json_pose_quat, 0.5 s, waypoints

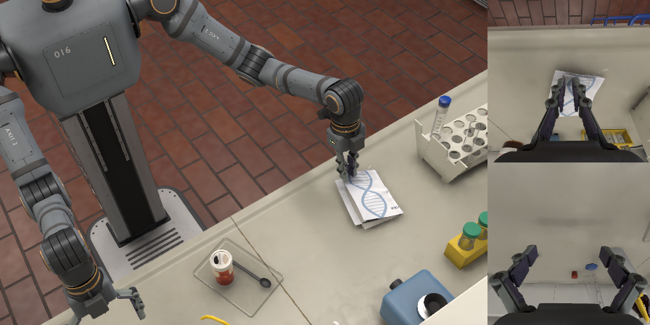R 642 -217 1016, 27 0 -96, 0 100 0, 106. L 555 427 942, 15 0 -99, 0 100 0, 13. Camera 1173 -160 2029, -56 28 -78, 53 84 -8
{"right": {"position": [0.642, -0.217, 1.016], "rotation": [0.137, 0.000, 0.991, -0.002], "gripper": 0.106}, "left": {"position": [0.555, 0.427, 0.942], "rotation": [0.077, 0.000, 0.997, 0.001], "gripper": 0.013}}

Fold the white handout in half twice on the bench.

{"right": {"position": [0.642, -0.217, 1.017]}, "left": {"position": [0.557, 0.439, 0.908], "rotation": [0.056, 0.000, 0.998, 0.002]}}
